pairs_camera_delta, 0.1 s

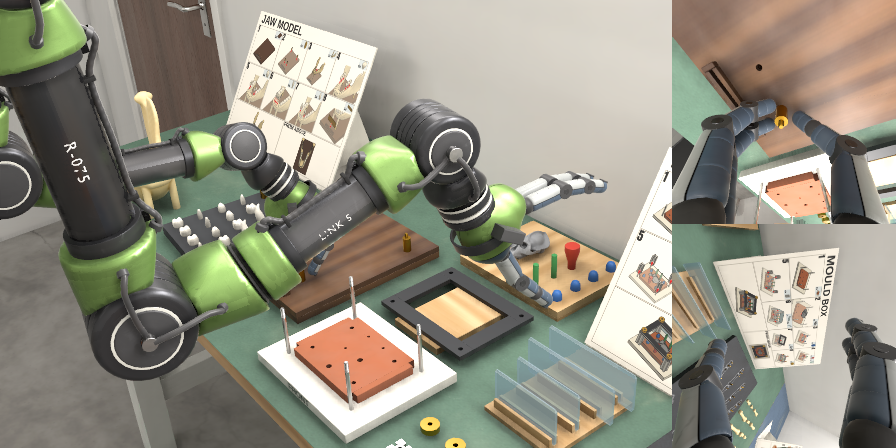R 268 20 1027, 85 18 50, 32 -92 -21, 126, tips 0 -75 146, 12 74 147, -12 74 147. L -56 72 1434, 10 89 45, 99 -12 2, 18, tips 0 18 145, 12 -17 147, -12 -17 146. Base. Camera 809, -10 -87 -49

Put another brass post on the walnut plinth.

R: position x=+0 y=+0 z=+0 thumb thumb_x=+0 thumb_y=+0 thumb_z=+0 index index_x=+0 index_y=+0 index_z=+0 middle middle_x=+0 middle_y=+0 middle_z=+0 | L: position x=+0 y=+0 z=+0 grip=+3 thumb thumb_x=+0 thumb_y=+2 thumb_z=+0 index index_x=+0 index_y=-1 index_z=+0 middle middle_x=+0 middle_y=-2 middle_z=+0 | base forward=+0 left=+0 turn_left=+0.0
